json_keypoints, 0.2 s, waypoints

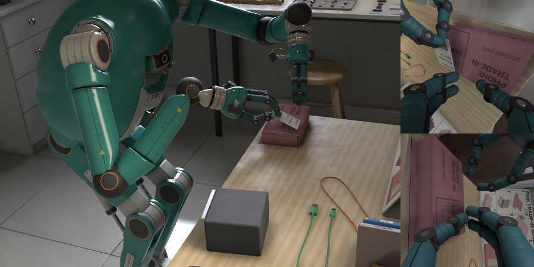R 513 -56 78, 80 47 -38, 41 3 91, 0, tips 0 -7 145, 12 6 145, -12 6 146. L 556 29 84, 16 -52 -84, -25 80 -55, 25, tips 0 22 145, 12 -20 146, -12 -21 147. Base. Camera 915 -1310 725, -39 79 -47, 91 41 -8
{"right": {"points": [417.7, -113.1, 122.7, 509.1, -56.5, 68.5, 517.3, -55.9, 86.7], "thumb": [0.0, -6.8, 144.6], "index": [11.5, 5.5, 145.4], "middle": [-11.5, 5.7, 145.7]}, "left": {"points": [537.5, 92.0, 184.3, 550.9, 47.1, 71.6, 562.1, 11.0, 96.3], "thumb": [0.0, 21.9, 145.0], "index": [11.5, -20.2, 146.2], "middle": [-11.5, -20.5, 146.7]}, "base": [0.0, 0.0, 0.000]}

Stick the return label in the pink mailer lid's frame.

{"right": {"points": [416.7, -104.9, 117.6, 508.1, -48.3, 63.3, 516.3, -47.6, 81.5], "thumb": [0.0, 3.0, 139.3], "index": [11.5, -4.1, 140.7], "middle": [-11.5, -3.7, 141.2]}, "left": {"points": [538.1, 92.5, 182.9, 551.9, 45.9, 71.0, 562.9, 10.6, 95.9], "thumb": [0.0, 21.2, 145.1], "index": [11.5, -20.3, 146.1], "middle": [-11.5, -20.0, 145.8]}, "base": [-0.2, 0.1, 0.000]}
